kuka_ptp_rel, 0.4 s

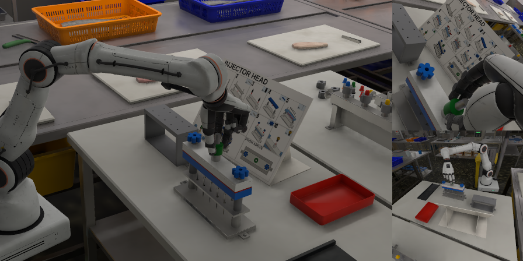R joints 58 18 74 8 97 -110, 477 -407 1064, 1 0 -100, 94 33 1, 26, tips 22 43 176, 33 89 178, 9 90 178, -14 57 86, -30 57 78. Torso joints 383. Base. Camera -518 -1332 1811, 62 63 -46, 72 -69 4

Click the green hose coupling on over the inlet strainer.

PTP_REL {A1 -0.11, A2 0.70, A3 -5.22, A4 -2.48, A5 4.77, A6 0.70}
GRIP(10.4)
SET_thumb({thumb_x 0.0, thumb_y 1.2, thumb_z 0.0})
SET_index({index_x 0.1, index_y -1.1, index_z -1.0})
SET_middle({middle_x 0.4, middle_y -1.0, middle_z -0.9})
SET_ring({ring_x -0.8, ring_y 0.8, ring_z -4.0})
SET_little({little_x -1.1, little_y 1.9, little_z -5.2})
